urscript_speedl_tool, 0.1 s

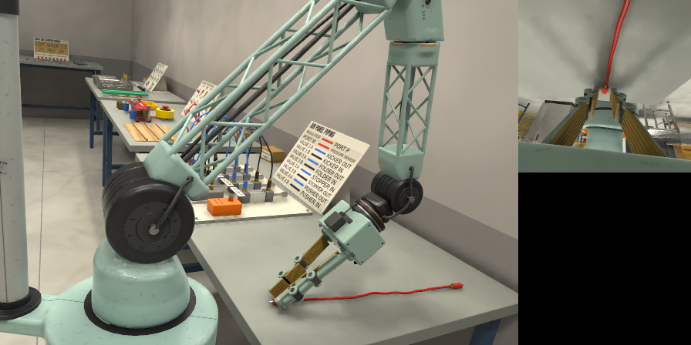R 119 504 786, -66 71 -22, 32 0 -95, 30. Base. Camera 534, 4 29 96, 99 -13 0

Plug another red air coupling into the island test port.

speedl(in_tool([-0.003, 0.000, -0.002, 0.00, -0.03, 0.00]), a=5)
rq_move(255)
set_base([0.000, 0.000, 0.00])
